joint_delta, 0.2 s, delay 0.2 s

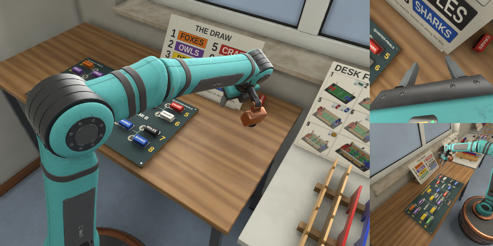R joints 3 10 99 25 65 100, 775 42 878, 15 37 -92, 92 -39 -1, 67. Camera 108 -400 1556, 49 51 -71, 72 -69 0

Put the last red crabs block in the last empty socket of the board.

R546601371510535476500
